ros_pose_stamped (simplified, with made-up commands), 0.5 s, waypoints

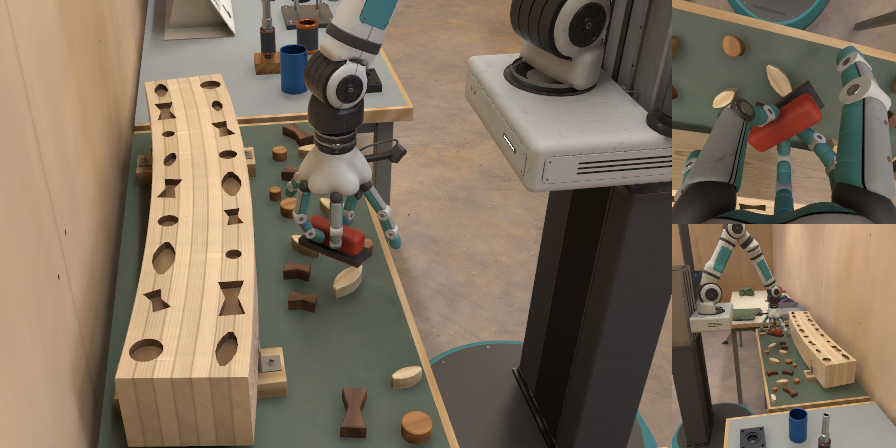R 424 123 120, 1 -1 -100, 68 74 0, 30, tips 0 -23 147, 89 -29 145, 14 19 146, -14 19 145, -110 -36 130. Base. Camera 580 1144 826, -13 -82 -56, -99 15 0
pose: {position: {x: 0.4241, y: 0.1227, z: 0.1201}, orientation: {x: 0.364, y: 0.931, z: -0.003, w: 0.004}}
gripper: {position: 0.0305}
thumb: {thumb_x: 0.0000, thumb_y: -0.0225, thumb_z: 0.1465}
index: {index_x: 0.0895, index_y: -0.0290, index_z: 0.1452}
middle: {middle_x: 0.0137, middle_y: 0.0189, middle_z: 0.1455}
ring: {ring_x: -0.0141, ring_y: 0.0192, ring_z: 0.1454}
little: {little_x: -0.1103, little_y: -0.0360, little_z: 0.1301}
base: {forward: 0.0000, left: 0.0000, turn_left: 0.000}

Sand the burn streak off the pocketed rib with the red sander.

pose: {position: {x: 0.4054, y: 0.2266, z: 0.0652}, orientation: {x: 0.287, y: 0.958, z: 0.000, w: 0.000}}
gripper: {position: 0.0155}
thumb: {thumb_x: 0.0000, thumb_y: 0.0024, thumb_z: 0.1316}
index: {index_x: 0.0894, index_y: -0.0291, index_z: 0.1453}
middle: {middle_x: 0.0089, middle_y: -0.0017, middle_z: 0.1347}
ring: {ring_x: -0.0099, ring_y: -0.0013, ring_z: 0.1354}
little: {little_x: -0.1112, little_y: -0.0363, little_z: 0.1291}
